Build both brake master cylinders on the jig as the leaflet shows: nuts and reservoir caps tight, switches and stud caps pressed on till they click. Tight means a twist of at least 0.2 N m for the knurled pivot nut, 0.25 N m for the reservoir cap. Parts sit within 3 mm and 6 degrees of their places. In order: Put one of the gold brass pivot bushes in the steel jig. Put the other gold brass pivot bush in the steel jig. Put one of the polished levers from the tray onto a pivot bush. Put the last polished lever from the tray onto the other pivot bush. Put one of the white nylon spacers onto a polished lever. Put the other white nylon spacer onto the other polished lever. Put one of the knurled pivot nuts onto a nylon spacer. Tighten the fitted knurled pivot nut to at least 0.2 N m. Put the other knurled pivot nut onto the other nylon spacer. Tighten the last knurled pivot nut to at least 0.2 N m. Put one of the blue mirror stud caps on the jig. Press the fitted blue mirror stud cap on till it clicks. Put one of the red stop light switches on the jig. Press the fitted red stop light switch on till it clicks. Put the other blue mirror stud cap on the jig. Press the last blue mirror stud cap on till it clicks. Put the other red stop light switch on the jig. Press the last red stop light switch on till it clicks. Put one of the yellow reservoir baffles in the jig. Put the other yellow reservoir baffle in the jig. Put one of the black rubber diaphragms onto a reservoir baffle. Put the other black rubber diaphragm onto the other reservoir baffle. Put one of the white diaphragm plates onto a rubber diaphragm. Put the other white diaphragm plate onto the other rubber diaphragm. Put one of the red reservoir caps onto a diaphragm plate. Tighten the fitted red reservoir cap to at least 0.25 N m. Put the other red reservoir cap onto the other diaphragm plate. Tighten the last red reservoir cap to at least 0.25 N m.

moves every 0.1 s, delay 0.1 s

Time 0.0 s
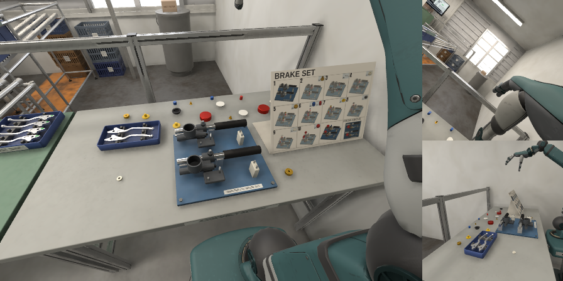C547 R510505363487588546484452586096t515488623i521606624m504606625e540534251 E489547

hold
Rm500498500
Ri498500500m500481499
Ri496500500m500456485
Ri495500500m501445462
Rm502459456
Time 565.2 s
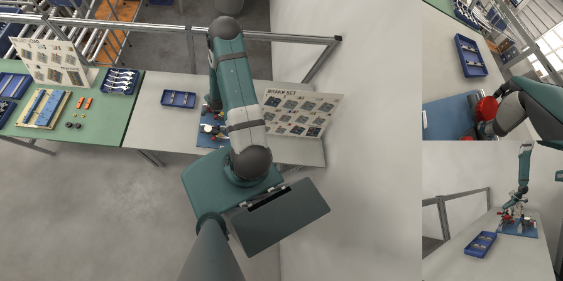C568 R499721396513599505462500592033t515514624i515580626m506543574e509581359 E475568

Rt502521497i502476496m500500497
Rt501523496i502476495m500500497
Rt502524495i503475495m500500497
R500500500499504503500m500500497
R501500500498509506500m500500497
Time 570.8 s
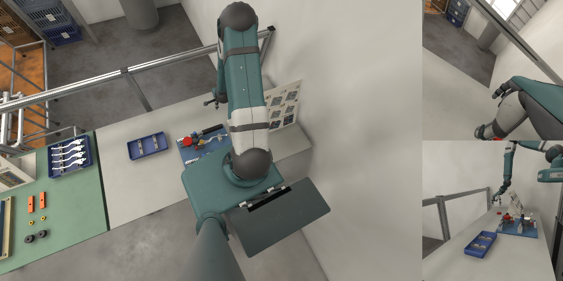C568 R507711397500600499487501599046t515505624i515589626m506543574e517571357 E475568

R500499499 B515499472
B508500485
R499499498
hold
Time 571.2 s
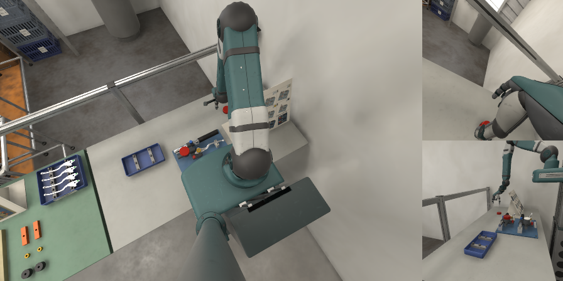C568 R506711397500600499487501599046t515505624i515589626m506543574e516571355 E475568

hold
hold
hold
hold
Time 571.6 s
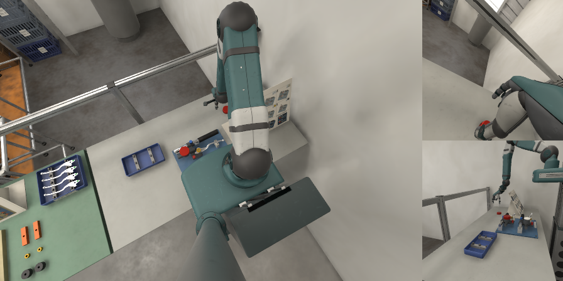C568 R506711397500600500487500599046t515505624i515589626m506543574e516571355 E475568

R500500500
hold
hold
R501500501496505503500t500499500i500501500
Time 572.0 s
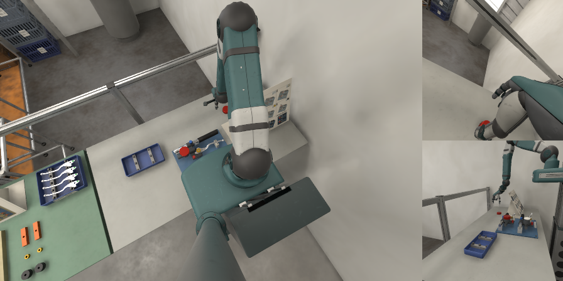C568 R506711397500600500487500599046t515505624i515589626m506543574e516571356 E475568

R503500502493511506500
R505500503493518510500
R505500503494523513500
R505500502496526515500
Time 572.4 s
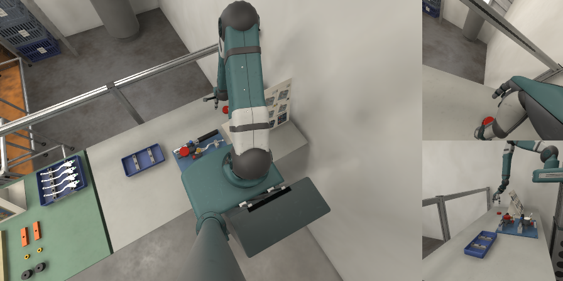C568 R507711398488599492506508600047t515504624i515590626m506543574e518570356 E475568

R506500501498527515500
R507500500500527516500
R507501501501526516500
R506501502499525515500
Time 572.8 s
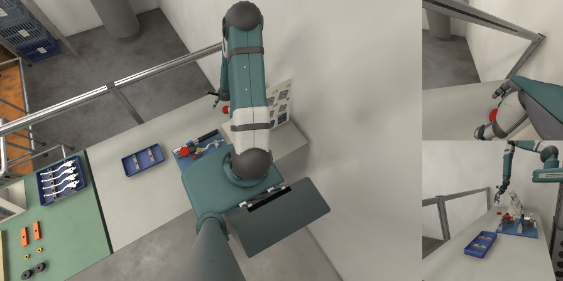C568 R508710399461592502544517588048t515504624i515590626m506543574e520571356 E475568

R507501503495524513500
R508501504489523511500
R509500505484523510500
R510500506481523508500
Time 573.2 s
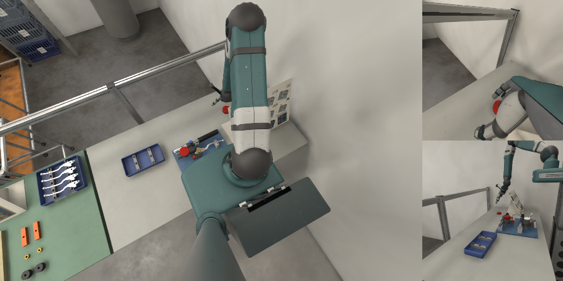C568 R510711400448585506565535568048t515504624i515590626m506543574e522571356 E475568

R511500506481523507500
R512502505481523505500
R513503505480523504500
R513505505480524503500
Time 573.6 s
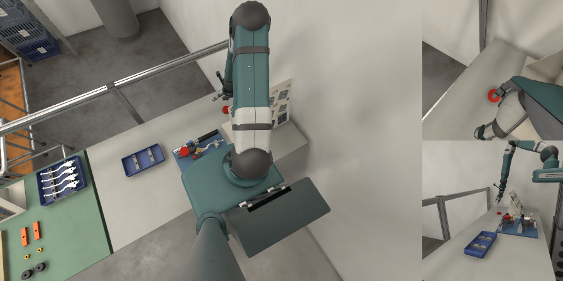C568 R514711402441581502577556530048t515504624i515590626m506543574e525572357 E475568

R512506504481524501500
R511508503480523500500
R510509504480523499500
R508511503480523497500
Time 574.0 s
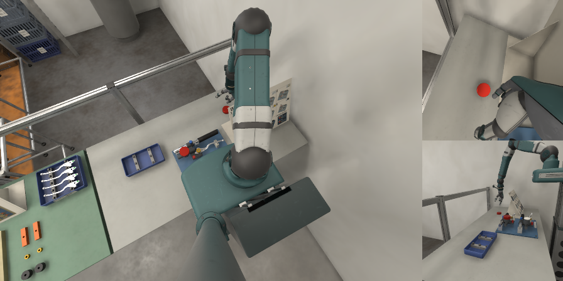C568 R520714404440580499579558479048t515504624i515590626m506543574e527580361 E475568

R506512503480522495500
R504512502480522494500
R503513502480522492500
R502513502482521490500
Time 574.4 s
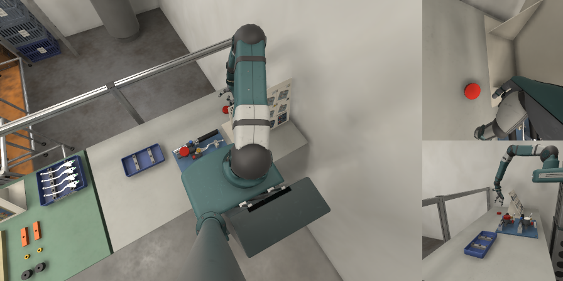C568 R522720405447585494569539439048t515504624i515590626m506543574e527595365 E475568

R501512501485521488500
R499511499493523486500
R498509498501524484500
R498508498504525484500
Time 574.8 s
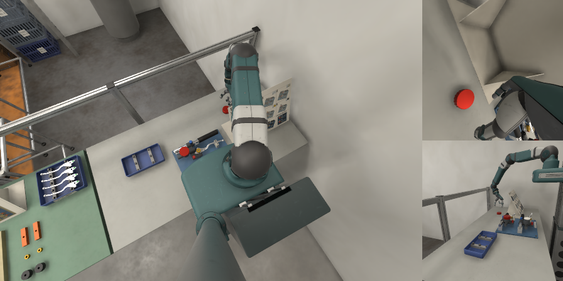C568 R523724405460592497553520418048t515504624i515590626m506543574e525605366 E475568

R498509500503525484500
R498510500501523486500
R498511500499519488500
R499512499498512492500
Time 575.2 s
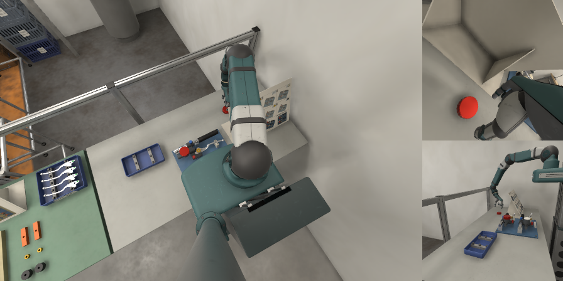C568 R523728406483598510526514404048t515504624i515590626m506543574e523609366 E475568

R500514500498506496500
R501511500
R501508500
R500504500
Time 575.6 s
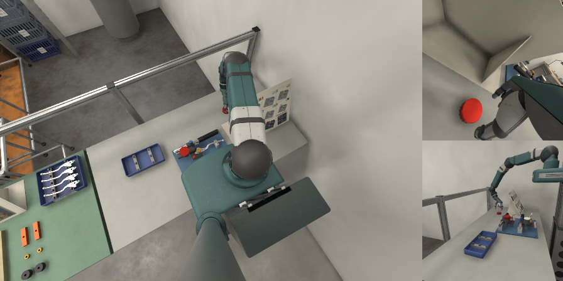C568 R523734405489599508518510402048t515504624i515590626m506543574e522615366 E475568

R500502500
hold
hold
R500500500
hold
